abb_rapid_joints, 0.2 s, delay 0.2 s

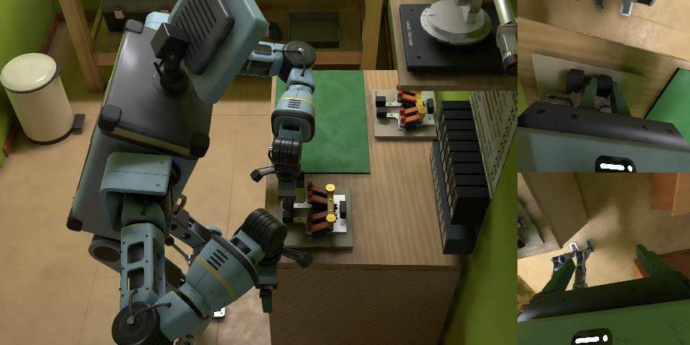R joints 108 87 -69 133 -80 101 -133, 329 -383 222, 0 0 -100, 0 -100 0, 110. L joints 101 13 -96 110 -105 86 99, 359 -10 44, 0 0 -100, 0 100 0, 24. Torso joints 427. Base. Camera 417 -1182 1563, -7 64 -76, 100 5 -5
T_ROB_R: MoveAbsJ [107.9,87.3,-68.7,133.4,-80.0,100.9,-132.9], vmax, fine, tool0;
T_ROB_R: g_MoveTo 110.0;
T_ROB_L: MoveAbsJ [100.9,12.9,-96.1,110.5,-105.3,86.2,98.6], vmax, fine, tool0;
T_ROB_L: g_MoveTo 23.7;
Set_torso [427.1];
Set_base [0.0,0.0,0.0];

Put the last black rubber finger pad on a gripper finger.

T_ROB_L: MoveAbsJ [101.1,12.8,-96.1,110.7,-105.5,86.4,98.9], vmax, fine, tool0;
T_ROB_L: g_MoveTo 36.1;
Set_base [-0.1,0.1,0.0];
